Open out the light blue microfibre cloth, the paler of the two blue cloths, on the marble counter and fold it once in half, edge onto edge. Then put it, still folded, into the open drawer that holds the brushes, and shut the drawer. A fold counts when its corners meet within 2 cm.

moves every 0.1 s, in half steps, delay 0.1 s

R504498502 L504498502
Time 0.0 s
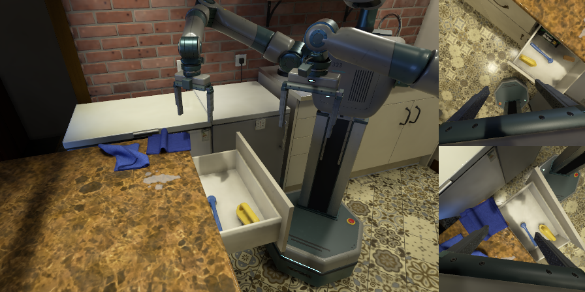C533 R471621489500600500588500452128e483534572 L559600426500600500412500548128e635553392

R502496501
R497496501499498502500
R486492502497496503500
R472488503495494506500
R457484503491492509500
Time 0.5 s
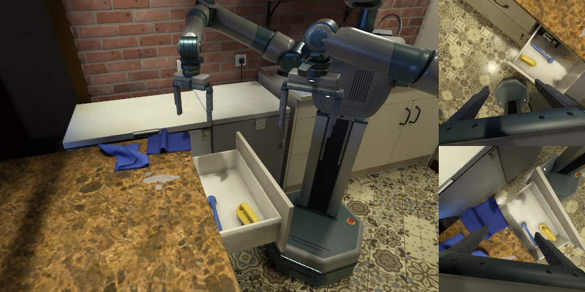C533 R469620489499600499589500454128e483535573 L559600426500600500412500548128e635553392

R441480504491490511500
R429476508489486515500
R414472510488484517500
R403470516488482521500
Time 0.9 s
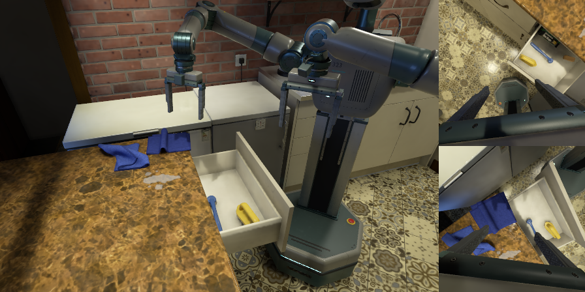C533 R460617490493600494591503459128e483538576 L559600426500600500412500548128e635553392

R392468522489480524500
R385468527490478526500
R378468533491478529500e495562535
R372472541493476530500e492574532
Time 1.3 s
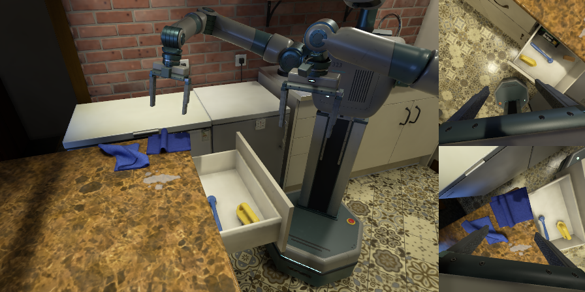C533 R440612494481597485595514470128e483547584 L559600426500600500412500548128e635553392

R369476549495476531500e492578527
R368484555500476530500e494580524
R369490558504476530500e491584511
R374500562508474530500e488584501
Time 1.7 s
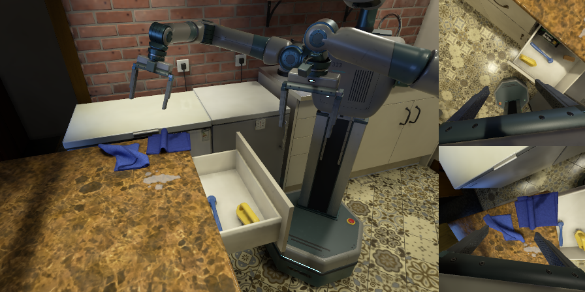C533 R421609501470593480595527482128e482558588 L559601426500600500412500548128e635553392

R378508562513474530500e488588492
R385518561516472529500e489590486
R394528556519472526500e487592475 Le495504502
R404538549523472523500e484588462
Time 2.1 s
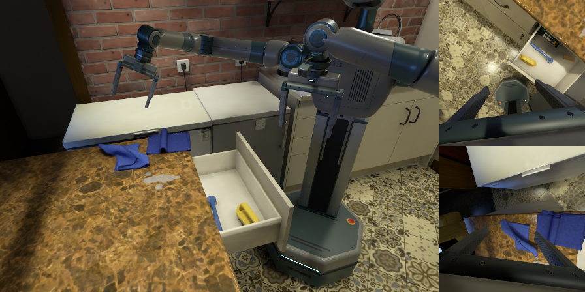C533 R398611511458589480590543501128e480576587 L559600426500600500412500548128e635553392

R412544540526470520500e482584448
R421548526529468518500e481584435
R433550514531466514500e481580424
R443550501533466510500e483570416
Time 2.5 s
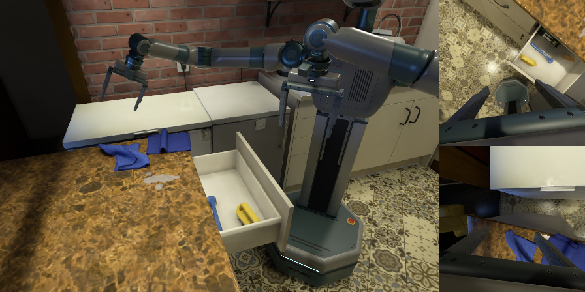C533 R384619516454587485584549523128e477588579 L559600426500600500412500548128e635553392

R452546490533464508500e483560409
R460542478534464507500e486550404
R468536468534462507500e485540401
R476530461533462504500e487530398
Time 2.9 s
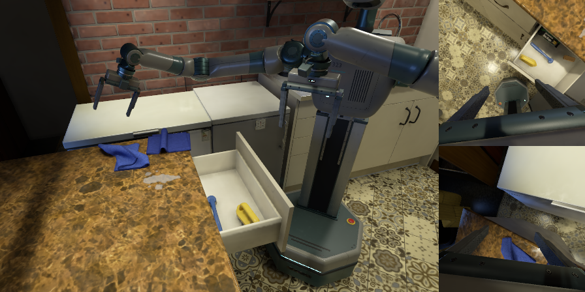C533 R377627514454588491575544548128e475597565 L559600426500600500412500548128e635553392

R483522455534462502500e491522397
R489514451532464501500e492512400
R492508448532464501500e494502405
R496500450530466500500e496494411
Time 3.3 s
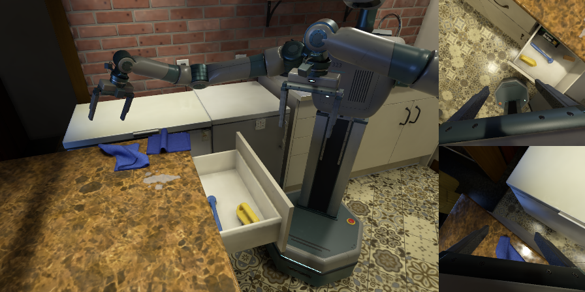C533 R373631506455589498563534570128e473599550 L559600426500600500412500548128e635553392

R500494452529468500500e498490416
R503490455526470501500e497488422
R504488458522474499500e503488429
R505486465520478500500e502486437
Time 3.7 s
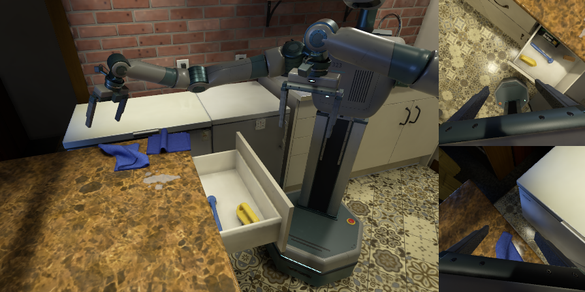C533 R373630499455589504549521585128e473597538 L559600426500600500412500548128e635553392

R505484469515482500500e502486446
R507486475513484499500
R506488483511488500500
R505490489506492501500
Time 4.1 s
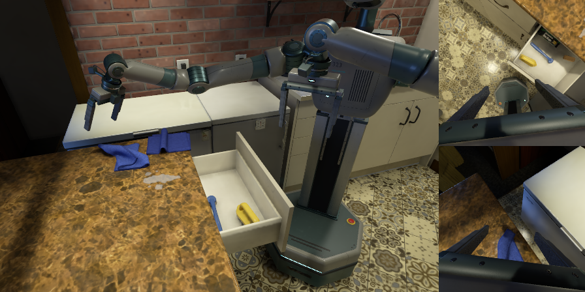C533 R373628494455589507541514590128e473595531 L559600426500600500412500548128e635553392

hold
hold
hold
hold
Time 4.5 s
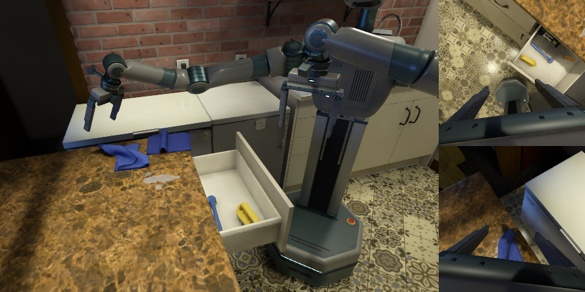C533 R373628493455589507539513591128e473595531 L559600426500600500412500548128e635553392

hold
R506496501
R508494501
hold
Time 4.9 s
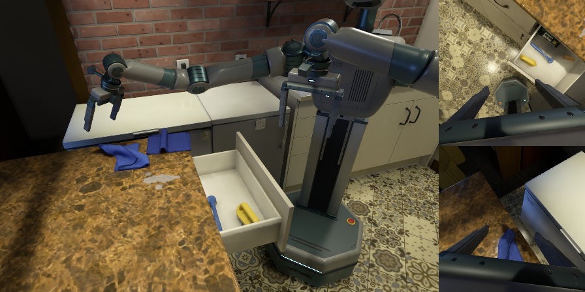C533 R373628493455589507539513591128e473595531 L559600426500600500412500548128e635553392

hold
R505496502
hold
hold
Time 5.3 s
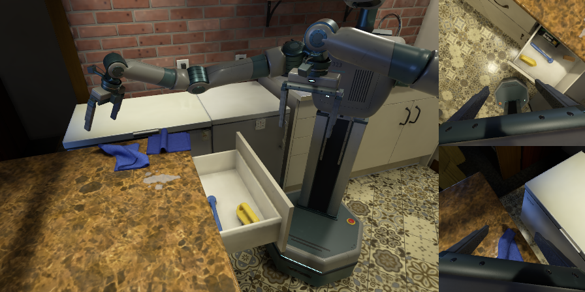C533 R374628493455589507539513591128e473596531 L559600426500600500412500548128e635553392

hold
R501514503503498499479
R497534501504496500460
R493564501507494499460
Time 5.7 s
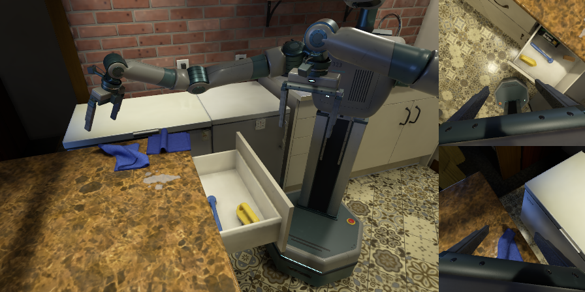C533 R373630493455589507538512592095e473596531 L559600426500600500412500548128e635553392

R489584504509492500460
R489594504509492500460
R491592505507494499481
R497582503504496500500
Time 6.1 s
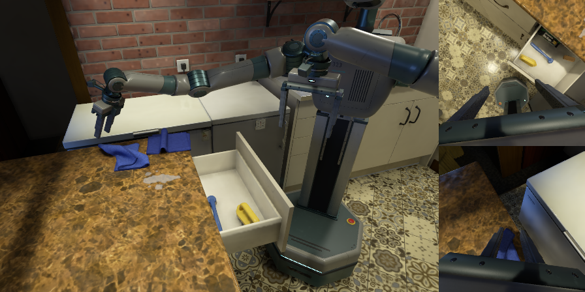C533 R371644494456589510535507594038e474600529 L559600426500600500412500548128e635553392

R501568503
R503550503
R505536502
R504520502
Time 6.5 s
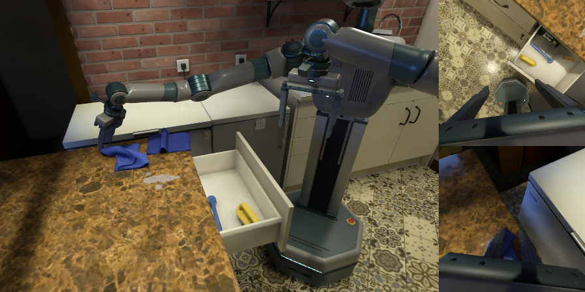C533 R370654494456589511534506594038e475604528 L559600426500600500412500548128e635553392

hold
hold
hold
hold
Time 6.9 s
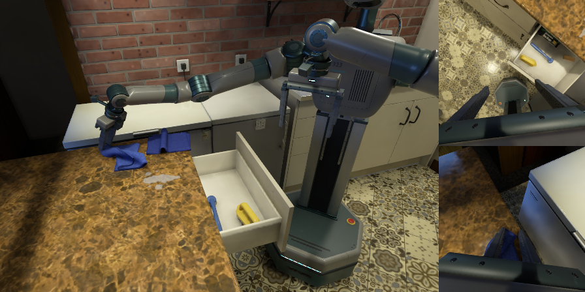C533 R371656494455589510534506594038e475604528 L559600426500600500412500548128e635553392

hold
hold
hold
R503498497500500500491
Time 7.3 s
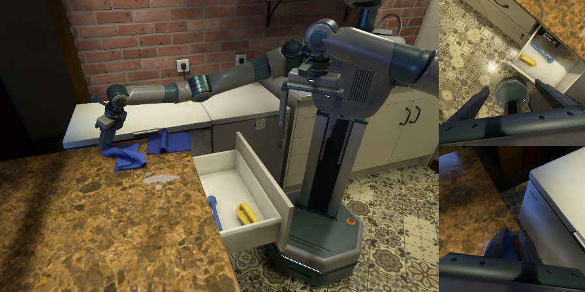C533 R370656494455589510534506594038e475604528 L559600426500600500412500548128e635553392

R502498495500500500481
R501498492
R501498492500500500491
R502498490
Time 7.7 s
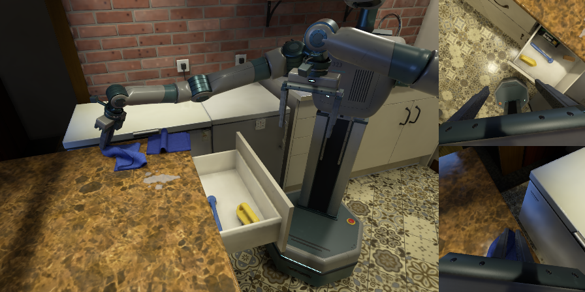C533 R370655493455589510534506594010e475604527 L559600426500600500412500548128e635553392

R501498492500500500495
R500498489500500500495
R500498491
hold
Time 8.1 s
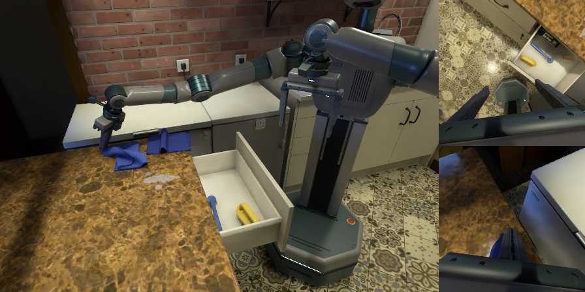C533 R369655491456589510534506594004e475602524 L559600426500600500412500548128e635553392

hold
R504498500500500500490
hold
hold
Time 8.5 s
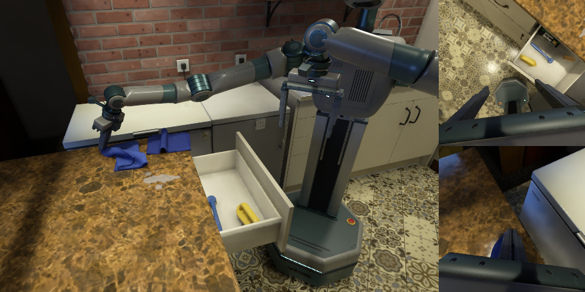C533 R369655491456589510534506594004e475601523 L559600426500600500412500548128e635553392

R509482500 L496498500498502504500e499496502
R512464497 L489498500494506508494e500486504
R515436496 L480498500492510512500e500486504
R520414494 L476498500489512515495
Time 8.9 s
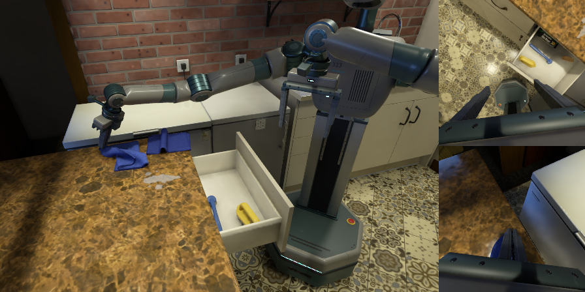C533 R370651490456589510534506594003e475601524 L557601426497600498413499550122e635551392

R527392488500496500500 L470498500487514518500
R532380482500494500500 L465500500487516520496
R539372476502490501500 L461498498486518522500
R543368471501488503500 L459498499485518524495
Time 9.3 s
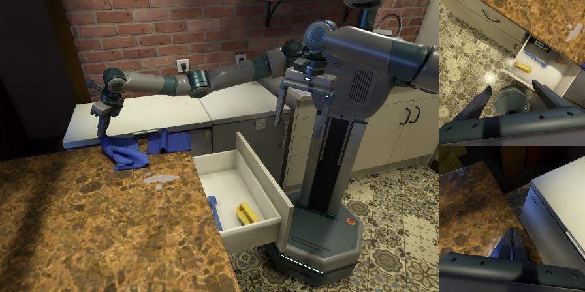C533 R374634487455589509531506595003e474597526 L552601425487599492418494558113e635551393

R546364470499488502500 L459498499485518524500
R547364468499488502500 L461498500485518524495
R547362468500486500500 L461496500485518524500
R548362467500486500500 L461496500485518524496
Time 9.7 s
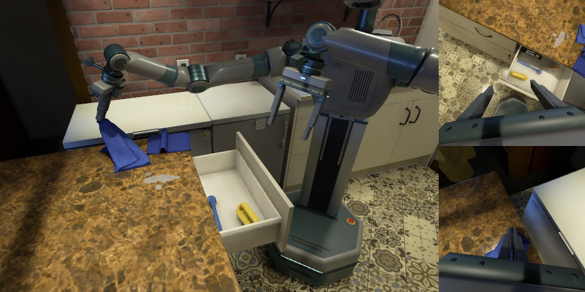C533 R381612482453588506524507597003e473590525 L544601425473595486426489566103e635552392

R547362468499486502500 L461496500483518523500
R547362468499486502500 L461496500483518523495
R547364468501486503500 L460496502485518524500
R548364467501486503500 L460494502485518524495
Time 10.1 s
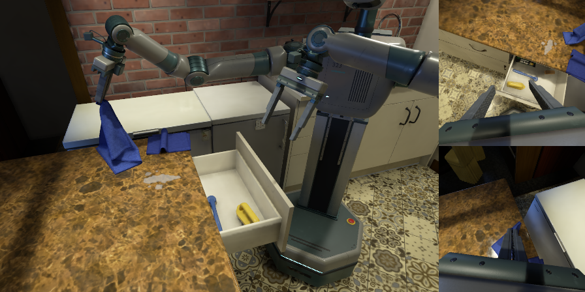C533 R388590476452588502517507598003e473580521 L537600425459589481435486575094e635553392

R548364467501486503500 L461496500485518524500
R549364465499486502500 L461494500485518524495
R554374463499486502500 L460494502485518524500
R561384457499486502500e518418471 L460494502485518524496
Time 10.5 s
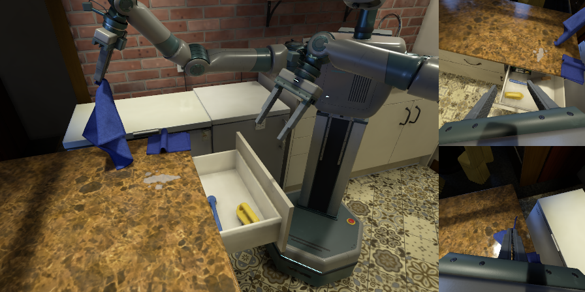C533 R395569470451587498509507599003e475567514 L530600425446581479445485582084e636556391

R567404449501486503500e514420493 L460494502485518524500
R573424445502486501500e511422505 L462494503485518524495
R580446439502484501500e508434512 L461494504483518523500
R586462435501484498500e509444509 L461494504483518523495
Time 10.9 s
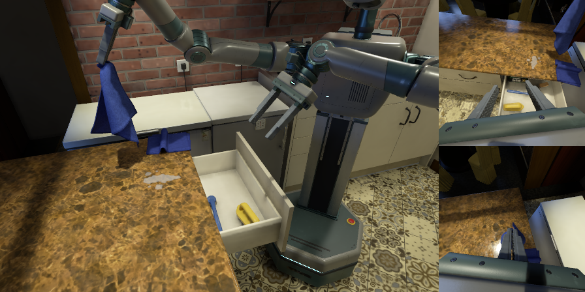C533 R406555461450587496501506600003e476555514 L523599425434572478455486588075e636560390

R591474429503484499500e512452503 L461492504485518524500
R594480426503484499500e514458489 L461494504486518522495
R599482421503482499500e516462483 L463494503485518524500
R600484422501482498500e517466472 L463494503485518524496
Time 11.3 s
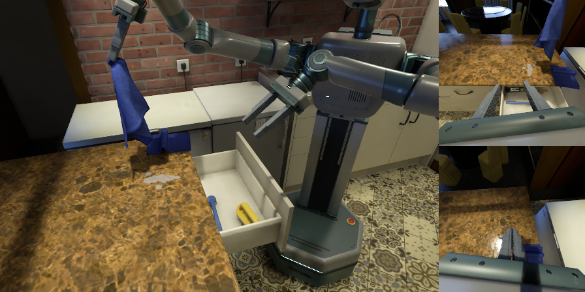C533 R420552449450587493493504600003e478548514 L516599426423561480466488593065e636565389

R600484422502482496500e522466466 L463492503485518524500
R600484422503484497500e526468457 L463492505485518524495
R599482421503484499500e527468453 L463492505483518523500
R599482421503484499500e531464455 L463494505485518524496
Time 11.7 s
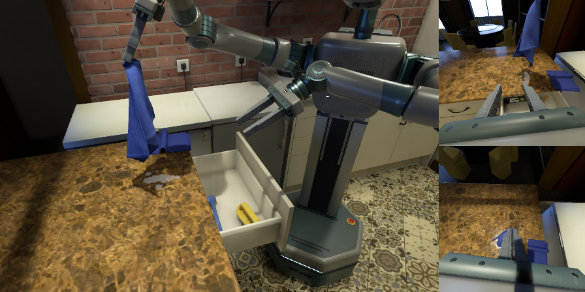C533 R435549436452587490484502599003e482542509 L510598427414549483477493597056e637571388

R599482421503482499500e535454461 L467492505486516522500
R597482425503484499500e540444465 L472494505487514518500
R585484437503486499500e537446471 L476492505488512517500
R568488451502488501500e531456474 L480494504492510514500
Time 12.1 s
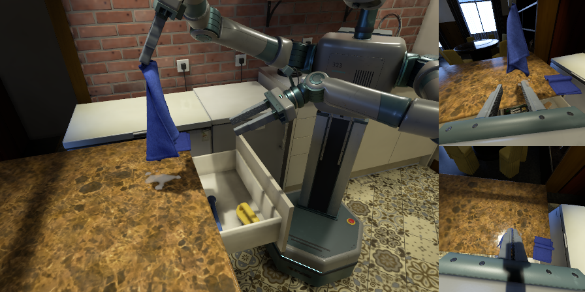C533 R450547424453587488475500597003e487534504 L504597427409538488486498599052e636577388

R542492470e521472483
L494496504498504505497
L501498503498502504497
hold
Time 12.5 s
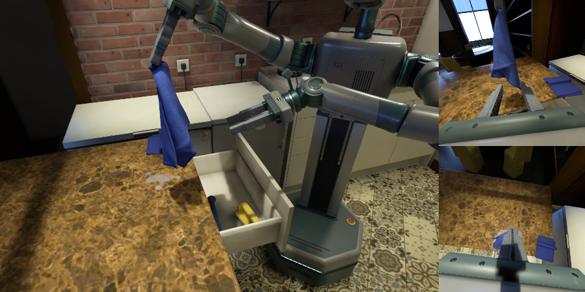C533 R455546420453587487472500596003e490530502 L502597427407534490489500599049e636579388

hold
L504496500500500500500
hold
hold
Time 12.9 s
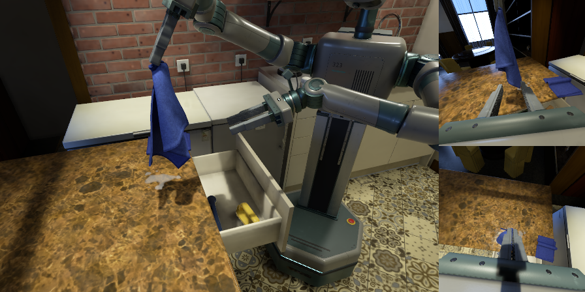C533 R455546420453587486472500596003e490530502 L503597427407534490489500599049e637579388

hold
hold
hold
L504496502
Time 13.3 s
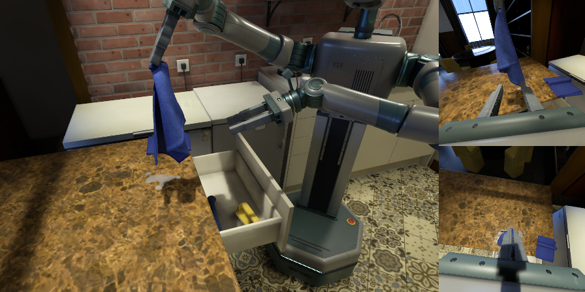C533 R455546420453587486472500596003e489530502 L503597427407534490489500599049e637579388

L505496502
hold
L505496502
hold
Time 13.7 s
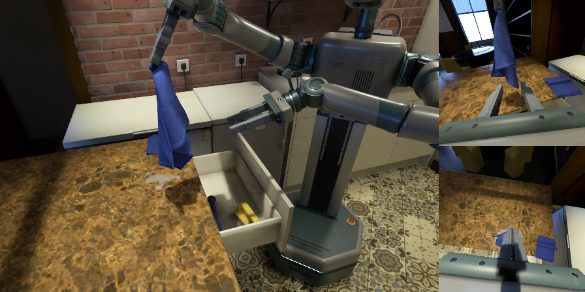C533 R455546420453587486472500596003e489530502 L503597427407534490489500599049e637579388

hold
hold
hold
hold
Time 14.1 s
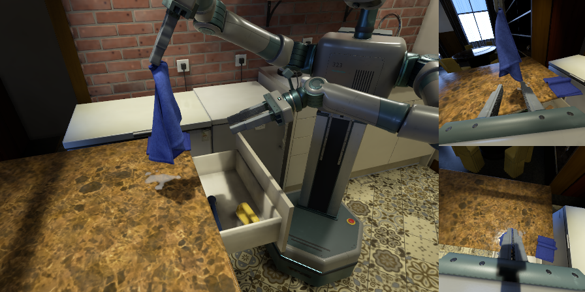C533 R455546420453587486472500596003e489530502 L503596427407534490489500599049e637579388

hold
hold
hold
hold
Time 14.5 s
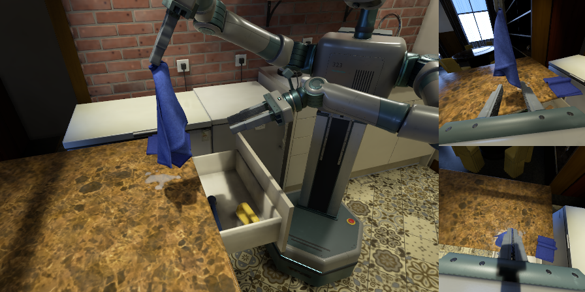C533 R455546420453587486472500596003e489530502 L503596427407534490489500599049e637579388

hold
hold
hold
hold
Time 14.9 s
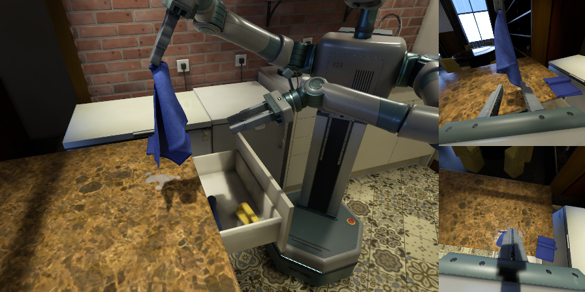C533 R455546420453587486472500596003e489530502 L503596427407534490489500599049e637579388

hold
hold
hold
hold
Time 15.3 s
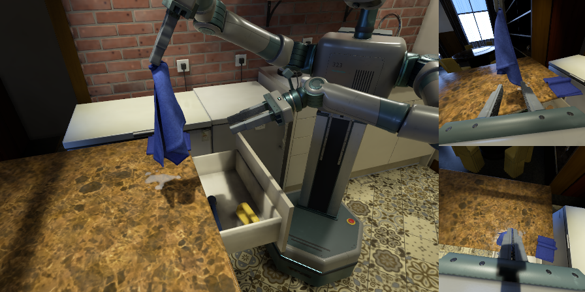C533 R455546420453587486472500596003e489530502 L503596427407534490489500599049e637579388

hold
hold
hold
hold
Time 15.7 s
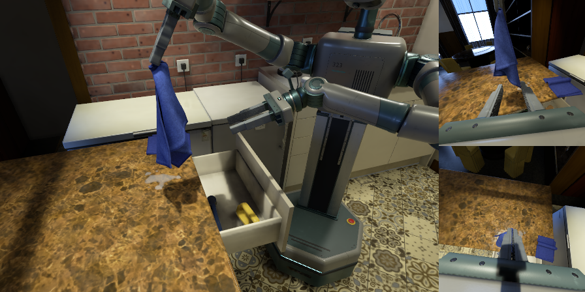C533 R455546420453587486472500596003e489530502 L503596427407534490489500599049e637579388

hold
hold
hold
hold
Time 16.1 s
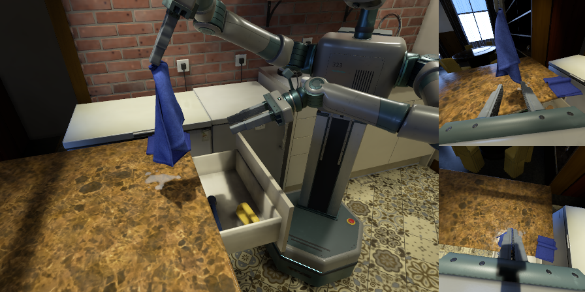C533 R455546420453587486472500596003e489530502 L503596427407534490489500599049e637579388

hold
hold
hold
hold
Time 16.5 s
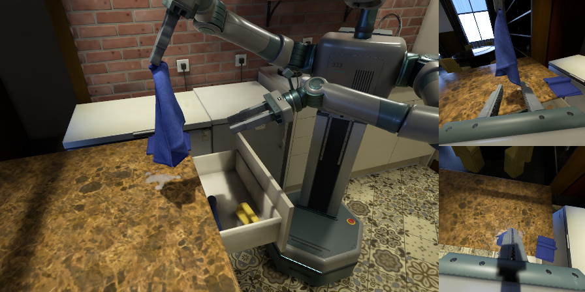C533 R455546420453587486472500596003e489530502 L503596427407534490489500599049e637579388

hold
hold
hold
hold
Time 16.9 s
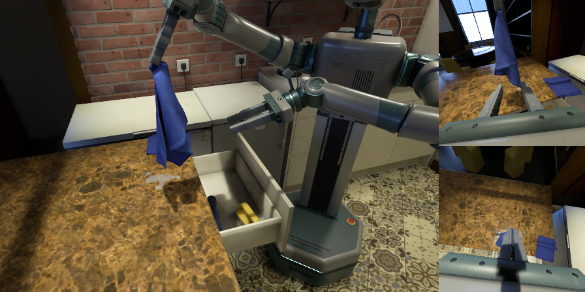C533 R455546420453587486472500596003e489530502 L503596427407534490489500599049e637579388

hold
hold
hold
hold
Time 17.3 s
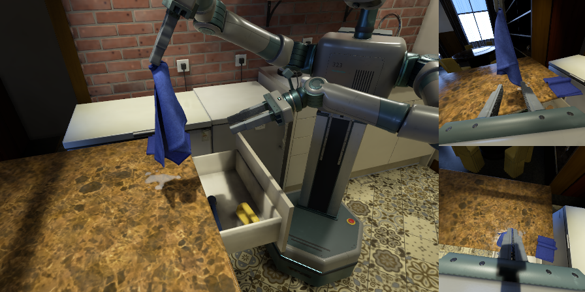C533 R455546420453587486472500596003e489530502 L503596427407534490489500599049e637579388

hold
hold
hold
hold
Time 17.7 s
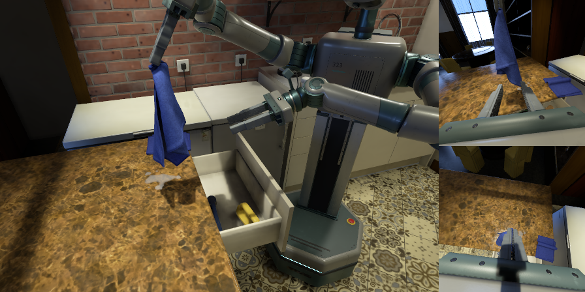C533 R455546420453587486472500596003e489530502 L503596427407534490489500599049e637579388

hold
hold
hold
hold
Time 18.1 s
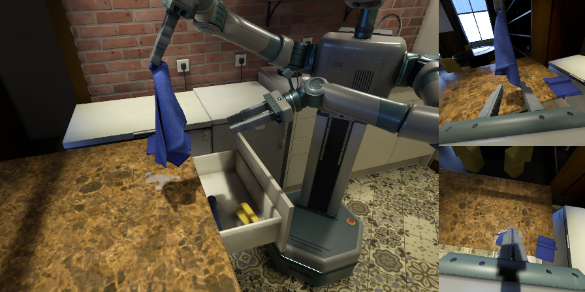C533 R455546420453587486472500596003e489530502 L503596427407534490489500599049e637579388

hold
hold
hold
hold
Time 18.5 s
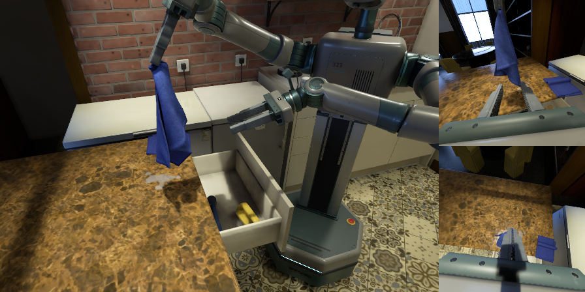C533 R455546420453587486472500596003e489530502 L503596427407534490489500599049e637579388

hold
hold
hold
hold
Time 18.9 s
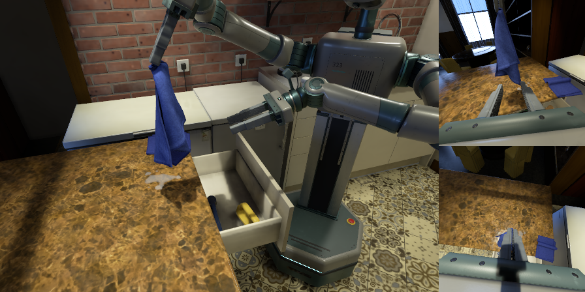C533 R455546420453587486472500596003e489530502 L503596427407534490489500599049e637579388

hold
hold
hold
hold
